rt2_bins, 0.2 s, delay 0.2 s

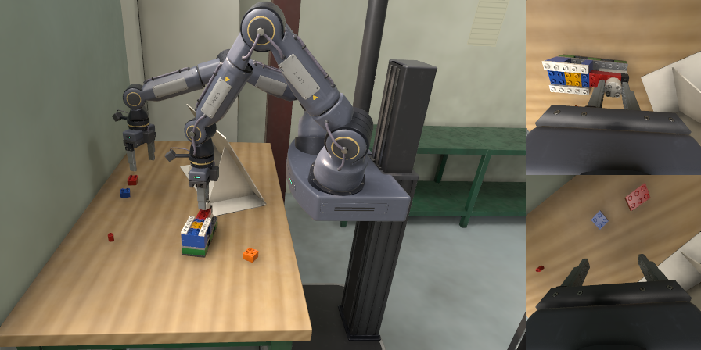R 667 -77 931, 0 0 -100, -38 -92 0, 91. L 445 135 900, -1 0 -100, -15 -99 0, 30. Base. Camera 347 1070 1439, -7 -90 -43, -100 6 4

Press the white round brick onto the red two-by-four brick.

0 128 128 128 128 128 128 44 128 128 127 128 128 128 254 128 128 128
